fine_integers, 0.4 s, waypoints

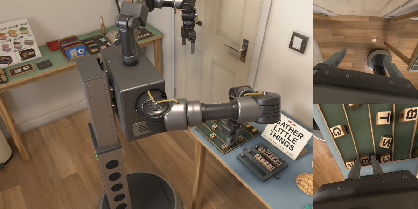R 467 -200 23, 0 0 -100, 98 22 0, 31. L 524 426 225, 0 0 -100, 0 -100 0, 110. Base. Camera -189 -1001 1070, 25 73 -63, 93 -36 -4
46662,-20036,2325,-19621,-24522,63,3086,52420,42617,22502,31416,6,-12,11000,0,0,0

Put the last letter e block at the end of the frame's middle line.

46646,-19980,2135,-19664,-24595,36,0,52408,42620,22502,31416,7,-8,11000,-5,0,3
